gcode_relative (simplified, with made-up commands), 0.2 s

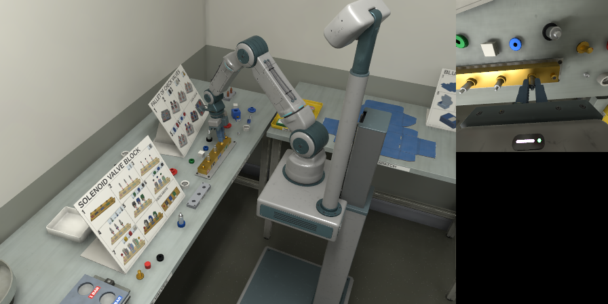R 497 -166 67, -17 0 -98, 3 -100 0, 12. Base. Camera -176 1230 1148, 33 -73 -60, -91 -42 1

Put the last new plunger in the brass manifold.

G91 G1 X-0.1 Y-0.1 Z-2.9 A0.0 B0.0 C0.0 S0.0
